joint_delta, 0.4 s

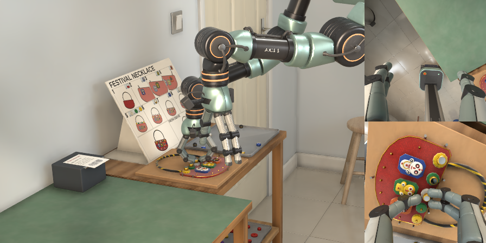R joints 9 12 66 12 -75 25, 450 -333 26, 0 0 -100, 87 -49 0, 11, tips 0 -15 130, 12 12 130, -12 12 131. L joints 41 -12 58 -9 -100 96, 614 135 243, 0 0 -100, 0 -100 0, 126, tips 0 75 145, 12 -74 147, -12 -74 147. Torso joints 945. Base. Camera 1195 1283 699, -38 -88 -29, -91 41 -4

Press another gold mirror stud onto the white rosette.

R496503519502485503503t500499500i500502500m500502500 B500500500
